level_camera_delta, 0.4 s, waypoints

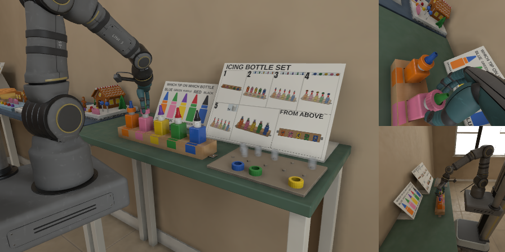R -171 209 974, 0 100 -1, -2 1 100, 42, tips 13 12 104, 20 67 106, 5 67 105. Base. Camera 329, -1 28 96, 100 4 0

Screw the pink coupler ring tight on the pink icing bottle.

R500499502501394500501t500500500i500500500m500500500 B500500500
